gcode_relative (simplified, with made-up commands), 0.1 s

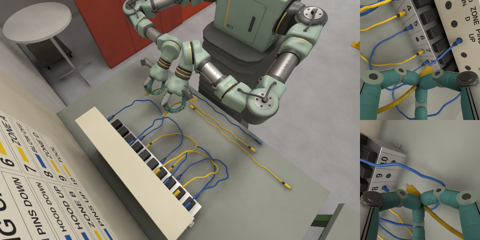R 510 -171 145, 64 -7 -76, -76 8 -64, 3, tips 0 -7 129, 10 4 133, -10 3 133. L 553 20 239, 63 7 -77, 77 8 64, 3, tips 0 7 129, 10 -4 133, -10 -4 133. Base. Camera 762 331 839, -31 -36 -88, -71 70 -3

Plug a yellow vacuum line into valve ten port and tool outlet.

T1 G91 G1 X22.2 Y4.8 Z-10.8 A0.0 B0.0 C0.7 S0.0
T2 G91 G1 X21.1 Y-9.7 Z-3.0 A0.0 B0.0 C-0.5 S0.0
T2 M100 (middle) 1.0 0.6 -0.1
